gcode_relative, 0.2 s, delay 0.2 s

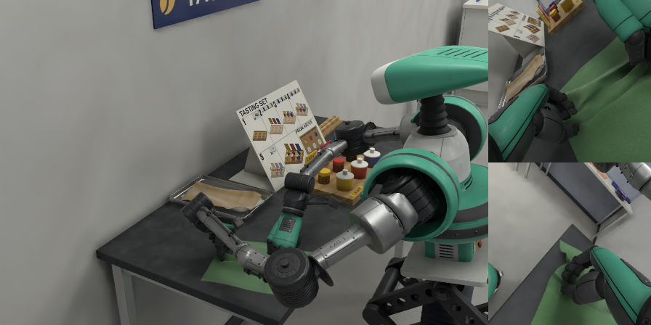R 344 183 836, 1 0 -100, -7 100 0, 7, tips 15 36 125, 24 59 126, 6 57 126, -10 40 66, -21 39 59. L 525 209 836, 2 0 -100, -6 100 0, 12, tips 15 -33 124, 24 -60 126, 6 -60 125, -10 -40 66, -21 -39 60. Base. Camera -141 1237 1676, 46 -78 -42, -87 -49 -3

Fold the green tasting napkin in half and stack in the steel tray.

T1 G91 G1 X0.0 Y0.0 Z0.0 A0.0 B0.0 C0.0 S0.0
T1 M100 (thumb) 0.0 3.2 -0.2
T1 M100 (index) 0.3 -4.2 -0.9
T1 M100 (middle) 0.1 -3.4 -0.6
T2 G91 G1 X0.0 Y0.0 Z0.0 A0.0 B0.0 C0.0 S0.0
T2 M100 (thumb) 0.0 -2.4 0.0
T2 M100 (index) 0.1 3.7 0.1
T2 M100 (middle) 0.0 3.2 0.1
